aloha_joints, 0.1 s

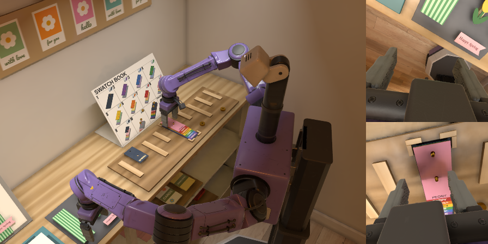R joints 131 55 37 102 -47 -83 76, 502 -324 63, 0 0 -100, -33 -94 0, 66. L joints 135 47 36 89 -34 -89 50, 543 339 124, 0 0 -100, 0 -100 0, 94. Torso joints 680. Camera 69 904 1150, 22 -73 -65, -96 -28 0
[2.356, 0.826, 0.623, 1.561, -0.592, -1.549, 0.870, 1.00, 2.289, 0.965, 0.654, 1.785, -0.821, -1.444, 1.332, 0.70, 0.680]

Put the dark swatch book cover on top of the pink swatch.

[2.356, 0.826, 0.623, 1.560, -0.592, -1.549, 0.870, 1.00, 2.212, 0.799, 0.733, 1.721, -0.765, -1.409, 1.400, 0.73, 0.680]
